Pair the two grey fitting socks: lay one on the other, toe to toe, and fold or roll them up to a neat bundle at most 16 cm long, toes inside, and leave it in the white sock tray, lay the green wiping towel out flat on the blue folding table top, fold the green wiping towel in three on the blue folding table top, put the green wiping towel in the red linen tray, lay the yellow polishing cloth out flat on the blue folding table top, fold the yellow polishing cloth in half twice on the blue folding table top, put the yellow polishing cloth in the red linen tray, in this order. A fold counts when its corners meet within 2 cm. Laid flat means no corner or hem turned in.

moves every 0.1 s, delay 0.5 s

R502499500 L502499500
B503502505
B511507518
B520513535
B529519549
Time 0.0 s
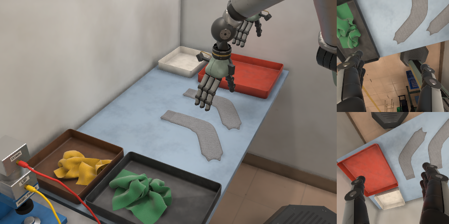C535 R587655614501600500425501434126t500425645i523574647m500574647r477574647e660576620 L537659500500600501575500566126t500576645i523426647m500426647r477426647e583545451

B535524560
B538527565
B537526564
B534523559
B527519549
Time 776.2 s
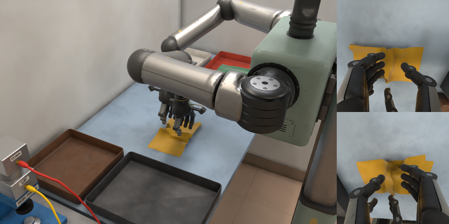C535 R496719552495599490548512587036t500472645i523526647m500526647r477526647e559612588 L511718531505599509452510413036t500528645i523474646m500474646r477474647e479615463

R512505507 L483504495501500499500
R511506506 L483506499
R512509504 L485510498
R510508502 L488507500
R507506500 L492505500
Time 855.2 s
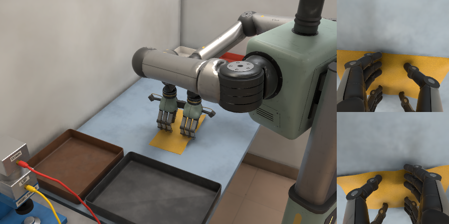C535 R523733548498600501455500411050t500466645i523533647m500533647r477533647e579628583 L497733559499600499545501590049t500534645i523467646m500467646r477467647e481627497

hold
Rt500502500i500498500m500498500r500498500 Lt500498500i500502500m500502500r500502500
Rt500505500i500495500m500495500r500495500 Lt500495500i500505500m500505500r500505500
hold
R501503500t500505500i500495500m500495500r500495500 L501503499t500495500i500505500m500505500r500505500
Rt500505500i500495500m500495500r500495500 Lt500495500i500505500m500505500r500505500
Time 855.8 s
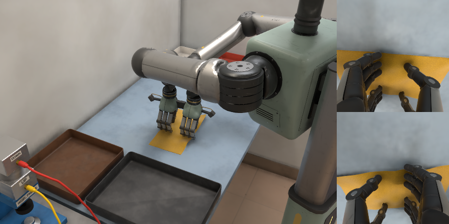C535 R522733547499600501455500411050t500465645i523533647m500533647r477533647e578628583 L497733559499600499545501590050t500535645i523467647m500467646r477467647e481627497

Rt500505500i500495500m500495500r500495500 Lt500495500i500505500r500505500
R501502499t500505500i500495500m500495500r500495500 Lt500495500i500505500m500504500r500505500
Rt500505500i500495500m500495500r500495500 Lt500495500i500505500m500504500r500505500
Rt500505500i500495500m500495500r500495500 L500502498t500495500i500505500m500504500r500505500
Rt500505500i500495500m500495500r500495500 Li500505500m500504500r500505500
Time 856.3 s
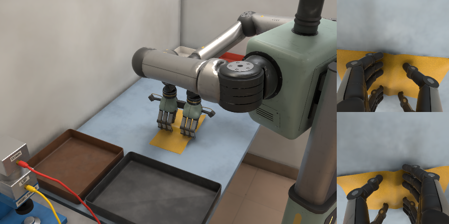C535 R523733548499600501455500411043t500468645i523528647m500529646r477528647e578628583 L497733559499600499545501590042t500531645i523471647m500471646r477472647e481628497

Rt500505500i500495500m500496500r500495500 Lt500496500i500505500m500504500r500505500
Rt500505500i500495500m500496500r500495500 Lt500496500i500505500m500504500r500505500
Rt500505500i500495500m500496500r500495500 Lt500496500i500505500m500504500r500505500
R501503500t500505500i500495500m500496500r500495500 L500503499t500496500i500505500m500504500r500505500
Rt500504500i500495500m500496500r500495500 Lt500496500i500505500m500504500r500505500
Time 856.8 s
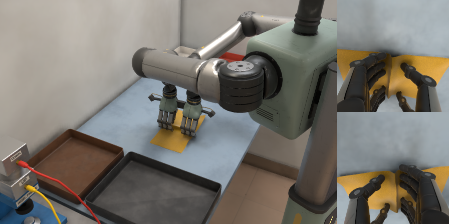C535 R523733547499600501455500411031t500473645i523521647m500522646r477521647e578628583 L497733559499600499545501589031t500525645i523478646m500477646r477478647e481628497

Rt500504500i500495500m500496500r500495500 Lt500496500i500505500r500505500
R502502500t500504500i500495500m500496500r500495500 L501502499t500496501i500505500m500503501r500505500
Rt500504500i500495500m500496500r500495500 Lt500496501i500505500m500503501r500505500
Rt500504500i500495500m500496500r500495500 L501503499t500496500i500505500m500504500r500505500
R501503500t500504500i500495500m500496500r500495500 Lt500495500i500505500m500505500r500505500
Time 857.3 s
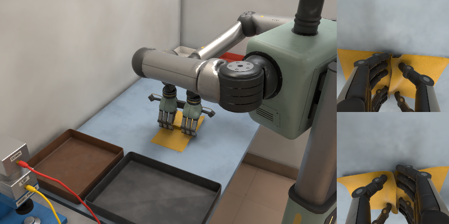C535 R522733547499600501455500411017t500480645i523513647m500515646r477513647e578628583 L497733559499600499545501589020t500520644i523486646m500483646r477484647e481628497

Ri500495500m500496500r500495500 L500503498t500495500i500505500m500505500r500506500
Rt500504500i500495500m500496500r500495500 L500502498t500495500i500505500r500506500
R502502500t500504500i500495500m500496500r500494500 Lt500500499i500505500m500505500r500506500
R502503500500500499500t500504500m500495500 Lt500500499i500505500m500505500r500507499
Rt500505500m500495500 Lm500506500r500503499
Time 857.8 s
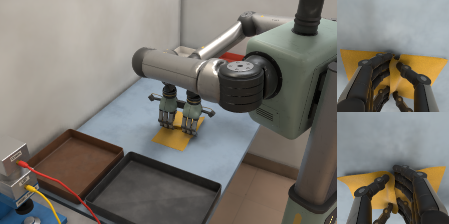C535 R522733547498600500455500411009t500484645i523507647m500511646r477508647e578628583 L497733559499600499545501589011t500516645i523492647m500487646r477490647e481628497

Rt500501500m500495500 Lm500506499r500501499
R502503500m500497500 Lt500498499m500506499
R502503500t500505498i500498499m500497498r500496498 Li500502499m500502499r500502499
Rt500509497i500496499m500496498r500495498 Lt500494498i500503499m500502499r500504499
R502502500t500510496i500496498r500494497 Lt500491497i500505498m500504498r500506498
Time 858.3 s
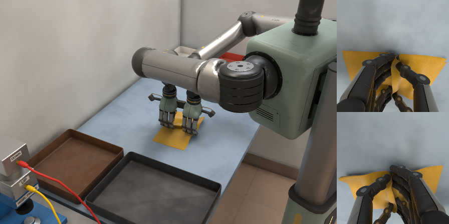C535 R522733547499600500455500410002t500487645i523501647m500506647r477502647e578628583 L497732559499600499545501589007t500517645i523497647m500492647r477495648e481627497

R502502500m500495498r500495498 Lt500491497
hold
Rt500508497 Li500504498
hold
hold
Rt500510496i500499500m500494498r500495498 Lt500490497i500504498r500505498
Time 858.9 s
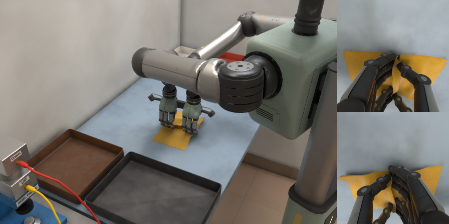C535 R522733547499600500455500410000t500487645i523497645m500506647r477501647e578628583 L497732559499600499545501589005t500517645i523499647m500495646r477496647e481627497

Rt500513494i500497499m500492497r500493497 Lt500487495i500506497m500506498r500507497
Lt500486495
hold
Rt500513494
Li500505498m500506498
hold
Lr500506497
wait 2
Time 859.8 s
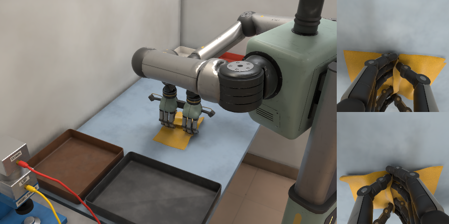C535 R522733547499600500455500410000t500488645i523494644m500506647r477499646e578628583 L497732559499600499545501589002t500515645i523502646m500495646r477498646e481627497

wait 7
R502501500 L500501498
hold
R502500500 L500500499
hold
R502499500 L500499499
hold
R501499499 L500498499
R501497499 L500497499i500504498
R501495499 L500495499t500488495
R501493499 L500494499m500507497r500505498
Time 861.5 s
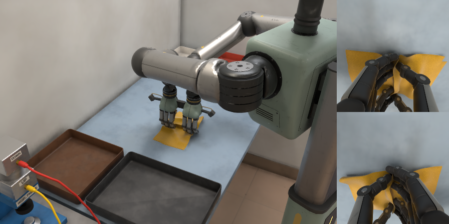C535 R523733548499600500455500411000t500488645i523494644m500506647r477499646e578628583 L497732559499600499545501589002t500515645i523502646m500495646r477498646e481627497

R501493499 L500493499
R501494499 L500493499
R501494499 L500494500
R501494499 L500494500
R501494500 L500494499
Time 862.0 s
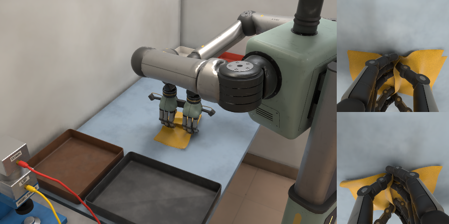C535 R523731548499600500455500411000t500488645i523494644m500506647r477498646e578627583 L497731559499600499545501589002t500514645i523503645m500495646r477499645e480626496

R501494499 L500494499
R501495499 L501495499
hold
hold
R501496499 L500495500
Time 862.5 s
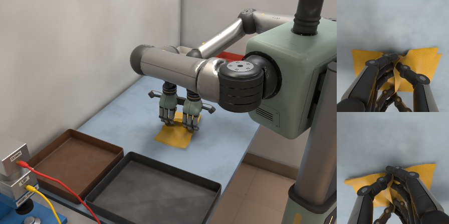C535 R523728548499600500455500411000t500488645i523494644m500506647r477498646e579625584 L497728559499600499545501589001t500514645i523503645m500495646r477500646e479624496

R501491499 L500490500
R501488499 L501488500
R501489499 L501488500
R501489499 L501489499
R501489499 L501489498
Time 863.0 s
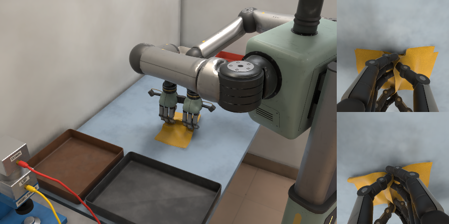C535 R523727548499600500455500411000t500488645i523494644m500506647r477498646e579624584 L497726559499600499545501589002t500514645i523503645m500495646r477500645e479623496

R500489499 L501488499
R500489499e499492500 L500488499
R501489499 L500489499
R501490499e498487499 L500489499e501489502
R501489499 L500489499
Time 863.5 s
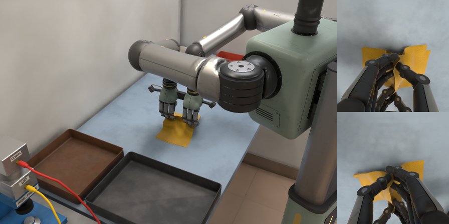C535 R523721548499600500455500411000t500488645i523494644m500506647r477498646e579621585 L497721559499600499545501589002t500514645i523503645m500495646r477500645e478620495

R501489499e499487499 L500490500e502488503
R501493499 L500495499
R501497499 L500497500
L500499499
hold
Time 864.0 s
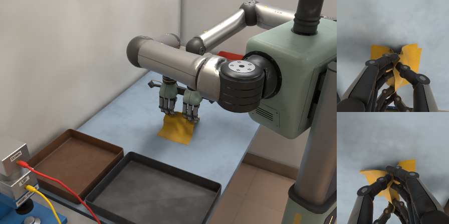C535 R522715547499600500455500411000t500488645i523494644m500506647r477498646e579615585 L497715559499600499545501589002t500514645i523503645m500495646r477500645e478615495

hold
R501497500501500501500 L501497499
R501495500 L501495498500500499500e499494500
R501492500501500501500 L501492498500500498500
R501490500501500501500 L502490498500500497500e499490499
R501489500501500501500 L502489499
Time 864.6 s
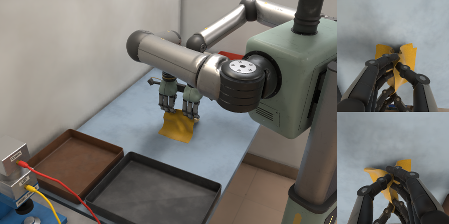C535 R522713547499600500455500411000t500488645i523494644m500506647r477498646e579613585 L497713559499600499545501589002t500514645i523503645m500495646r477500645e478613495

R501490500 L501490499
R501490499e500491499 L501490499
R501489499 L501488500
R501489498e499486498 L501488499
R501488498 L501488499
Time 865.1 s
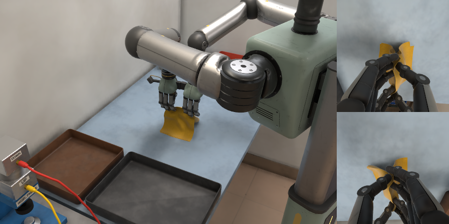C535 R522709548497600502455501410000t500488645i523494644m500506647r477498646e580610585 L497709559502600499545500589002t500514645i523503645m500495646r477501645e477608494

R501489499 L501489499e502491501
R501490500e501491499 L501490499
R501489501 L501489500e503488501
R501489500e500487497 L501489499
R500489499 L501489499
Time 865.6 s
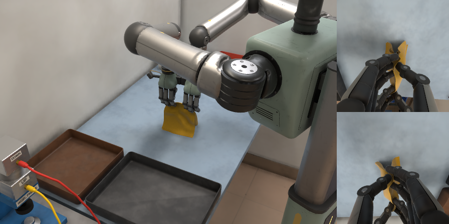C535 R522703547497600502455501410000t500488645i523494644m500506647r477498646e580603585 L497703559502600499545500589002t500514645i523503645m500495646r477501645e477605493

R500489499e500487497 L501489499e502492501
R501489499 L500489499
R501490499 L501489499t500488495
R501492499 L501491499
R501493499 L500493499
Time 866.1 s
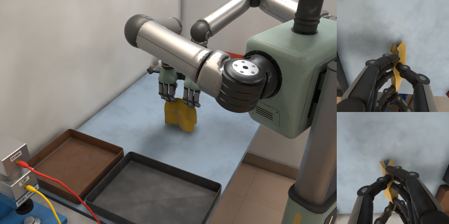C535 R522698548497600502455501410000t500488645i523494644m500507647r477498646e580597584 L498698559502600499545500589002t500514645i523503645m500495646r477501645e477600493

hold
R501498499
hold
hold
hold
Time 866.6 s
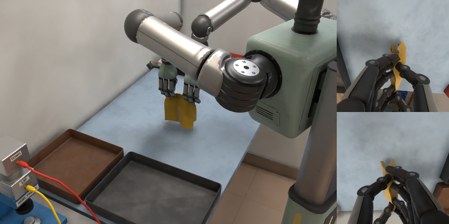C535 R522693548497600502456501410000t500488645i523494644m500507647r477498646e581593583 L497693559502600499545500589002t500514645i523504645m500495646r477501645e478596492

L501499499
hold
hold
hold
hold
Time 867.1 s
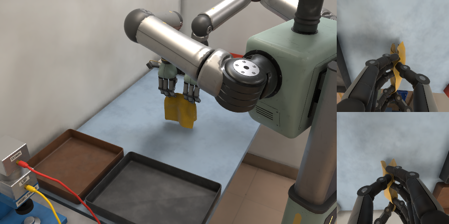C535 R522693548497600502456501410000t500488645i523494644m500507647r477498646e581593583 L497693559502600499545500589002t500514645i523504645m500495646r477501645e478596492

hold
hold
hold
R500499502501498500500 L499499500500498500500
R498499505501496500500 L498499501501496500500
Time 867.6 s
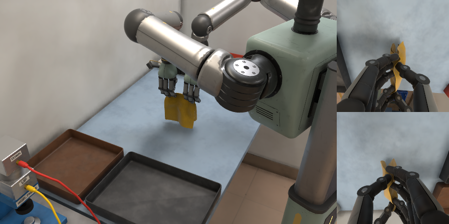C535 R522693548497600502456501410000t500488645i523494644m500507647r477498646e581593583 L497693559502600499545500589002t500514645i523504645m500495646r477501645e478596492

R496499508501494501500 L496499502501493499500
R495498510501492501500 L495498503501492498500
R495498512502492500500 L494498503501492498500
R495498512502492500500 L494498503501491499500r500503499
R495498511502491501500 L494498503501491499500
R495498511502491501500 L495498503501492499500
R496499511501492500500 L495499503501492499500
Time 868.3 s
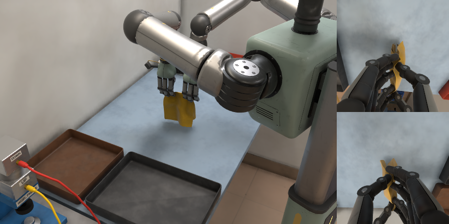C535 R521693551496600503464502407000t500488645i523494644m500507647r477498646e581592583 L496692560504600500536498593001t500514645i523504645m500494646r477501645e477597492

R496499510501492500500 L495499503501491500500
R495498511502491500500 L495498504501491500500
R495498510502491500500e498495497 L495498504502492500500
R495498510501492500500 L495499503502491500500
R495498511501491500500 L495499502501491500500
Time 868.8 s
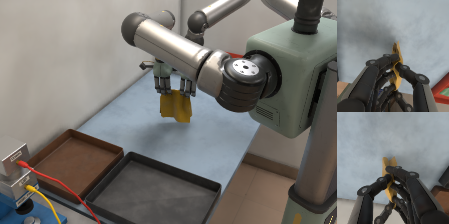C535 R518692558496600506479505402000t500488645i523494644m500507647r477498646e582591583 L492692562506600503521496598001t500513645i523504645m500494647r477502645e475598491

R496499511502491500500 L495498503501492500500
R497499511502492500500 L496498504502492500500
R496499511501492501500 L496499504502491500500
R495498511501491501500 L496499503501491500500
R495498511501491500500 L496498503501492500500t500489495
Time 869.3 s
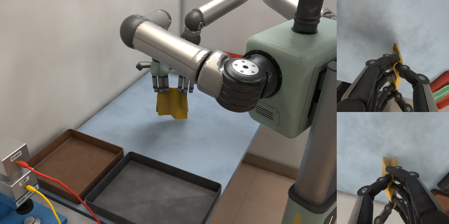C535 R514692565495600507497507400000t500488645i523494644m500507647r477498646e581589582 L488692564505600506503494600001t500513645i523504645m500494647r477502645e475600490

R495499511502492500500 L496498503501492501500
R495499511502492501500 L496498503501491501500m500509497
R494499511502491501500 L497498503502491500500
R494499512501491500500 L496498503502491500500
R494498511501491500500 L495499503501491501500t500489495
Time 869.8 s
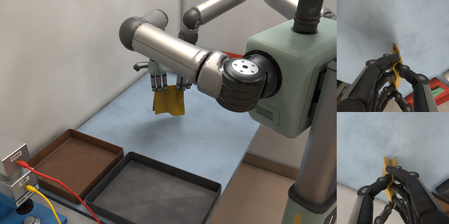C535 R511692571493599508512509401000t500489645i523494644m500507647r477498646e582588582 L486691567505599509488491599001t500513645i523504645m500494647r477502645e474601489

R495498510501491501500 L496499504501492501500
R495498510502492501500 L497498504501492500500
R495499511502492501500 L497498504502491500500
R494499511501491501500 L497498504502491501500
R494498510501491500500 L497499504501492501500
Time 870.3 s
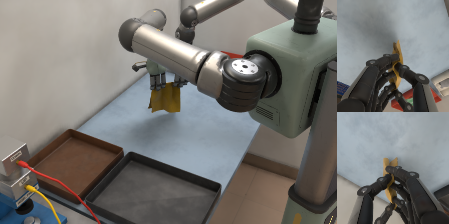C535 R508691578491599510528512405000t500489645i523494644m500507647r477498646e581588582 L483691569502599512472489595001t500512644i523505644m500493647r477503645e474602489

R493498510501492500500 L497499504501492501500
R493499510501492501500 L496499503501491501500
R494500510502491501500e496500496 L496498503501491501500r500502499
R494499510502491501500 L498498504501491501500
R493498510501491501500 L498498504501491501500
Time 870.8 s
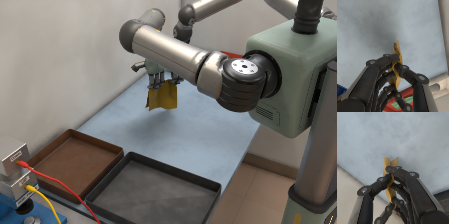C535 R504691584489599510543514411000t500489645i523494644m500507647r477498646e580588581 L481691571499599514457487589001t500512644i523505644m500493647r477503645e474603490

R493497511501492501500 L497498504501492501500e505498505
R494498510501492501500 L498499504502492501500
R495498508501493501500e497508501 L499499503501493501500e505496505
R497499505501495501500 L499499502501495500500
R499499502
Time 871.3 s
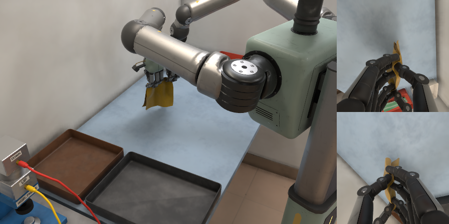C535 R500691590486598510557517420000t500489645i523494644m500507647r477498646e579587579 L479690574495599516443484580001t500512644i523505644m500493648r477503645e475604492

L500499499500499500500
hold
hold
hold
hold
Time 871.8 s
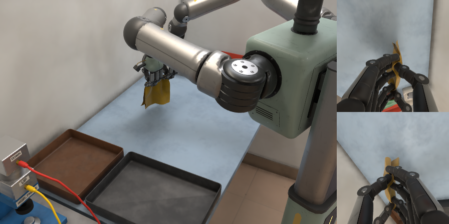C535 R497691594484598510565518426000t500489644i523494644m500507647r477498646e578589580 L478690576493598517435482574001t500512644i523505644m500493648r477503645e477602493

hold
hold
hold
hold
hold
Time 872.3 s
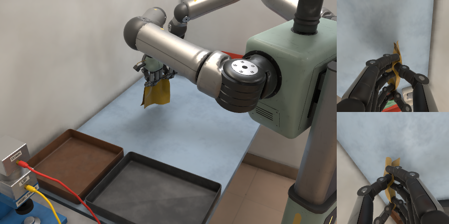C535 R497690594483598510565518426000t500489644i523494644m500507647r477498646e578589580 L478690576492598517435483574001t500512644i523505644m500493648r477503645e477602493

hold
B499499501
B495496504
B488489509
L503498498 B480482516
B472474522
B466468527
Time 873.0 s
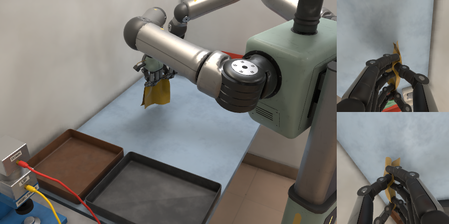C535 R497690594483598510565518426000t500489644i523494644m500507647r477498646e578589580 L478690576492598517435483574001t500512644i523505644m500493648r477503645e477602493

B461463531
B457460535
B454457537
B452454539
B452454539
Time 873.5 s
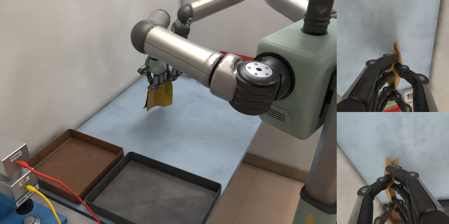C535 R504690585483598509570519431000t500489644i523494644m500507647r477498646e587589577 L487690566491598516430483569001t500512644i523505644m500493648r477503645e491602483

B453455539
B455458536
B459461533
B464467529
B470472524
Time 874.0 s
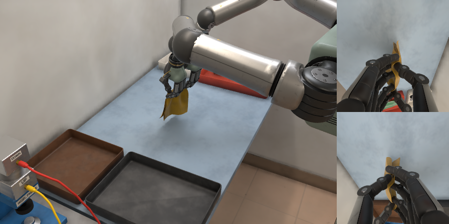C535 R520690571482598507578518440000t500489644i523494644m500507648r477498646e605589572 L505690549490598515422483560001t500511644i523505644m500493648r477503645e524602466

B477479518
B484486513
B492493507
hold
hold
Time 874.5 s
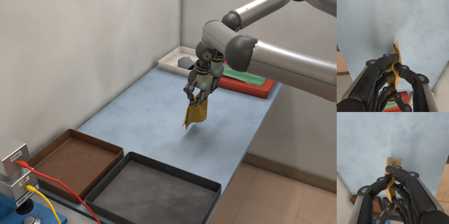C535 R538690559481598504585519450000t500489644i523494644m500507648r477498646e620589571 L526690536487598513415482549001t500511644i523505644m500493648r477503645e553602456

hold
hold
hold
hold
hold
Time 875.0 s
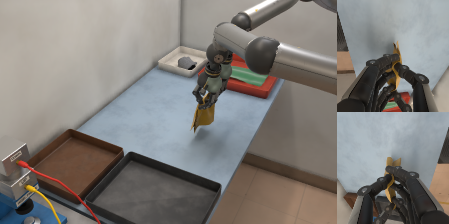C535 R543691556481598504586518453000t500489644i523494644m500507648r477498646e623589571 L531690533487598513413483546001t500511644i523505644m500493648r477503645e559602455

hold
hold
hold
L502498499
R501499500 L501499500
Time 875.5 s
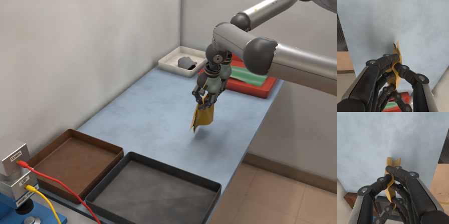C535 R543690556481598504586519453000t500489644i523494644m500507648r477498646e624589571 L531690532487598513413482546001t500511644i523505644m500493648r477503645e558602454

R500500501 L498500500
R498502502501500500500 L496503501500500501500
R497505503501500501500 L495505502
R497506502501500501500 L495506502500500502500
R498507502501501501500 L496507502
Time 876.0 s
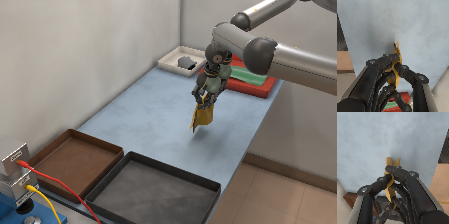C535 R542690556481598504586519453000t500489644i523494644m500507648r477498646e624589571 L531690532487598513413483546001t500511644i523505644m500493648r477503645e559602454

R498507502502501501500 L497507501499500502500
R499508502 L498508500
R500508501501500501500e496513499 L500509499500500502500
R502509500501500501500 L502510499
R504509499501500501500 L503509499501500501500
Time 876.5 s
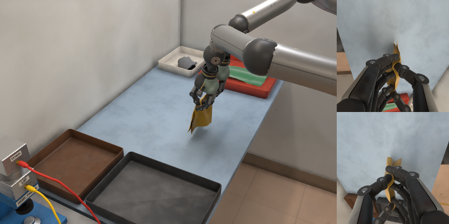C535 R540693557480598505586520453000t500489644i523494644m500507648r477498646e622591570 L528693534485598513414481547001t500511644i523505644m500493648r477503645e559604457

R504509498501500501500 L504508498501500501500
R506509497501500502500 L506508496501500502500
R507507496501500502500 L507506495501500502500
R509505496501500502500 L508505494501500502500
R509503496501501502500 L509503495501500502500
